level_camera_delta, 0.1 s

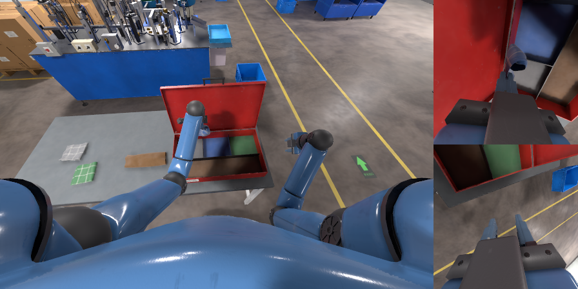R 366 627 386, 0 90 45, 0 -45 90, 42. L -97 650 535, -4 93 37, 5 37 -93, 3. Base. Head 0 58. Camera 1671, 0 85 53, 100 0 0

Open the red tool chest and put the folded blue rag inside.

R500500500500500500500 L527507507501499500497 B500500500
